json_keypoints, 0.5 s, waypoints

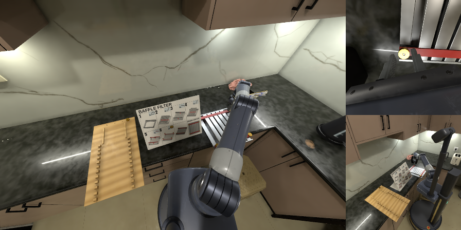R 658 -326 71, 0 0 -100, -62 78 0, 36. Base. Head 0 52. Camera 18 152 787, 62 0 -78, 0 -100 0
{"arm": {"points": [658.1, -326.0, 191.4, 675.9, -347.6, 71.4, 641.0, -303.9, 71.4]}, "base": [0.0, 0.0, 0.000], "head": [0.000, 0.899]}

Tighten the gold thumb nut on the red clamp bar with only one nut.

{"arm": {"points": [657.8, -325.8, 201.4, 675.9, -347.6, 81.5, 641.0, -303.9, 81.3]}, "base": [-0.1, 0.0, -0.001], "head": [-0.001, 0.898]}
